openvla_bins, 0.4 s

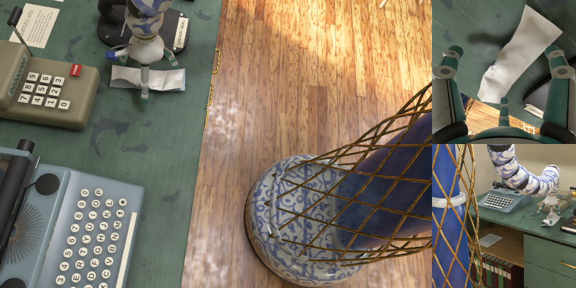R -184 -187 993, -12 48 87, 0 -88 48, 142, tips 0 -82 146, 71 41 147, -71 41 147. Camera 1664, 12 -41 -90

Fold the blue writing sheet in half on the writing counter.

126 134 141 128 128 128 255 128 128 128 128 128 128 128 128 128
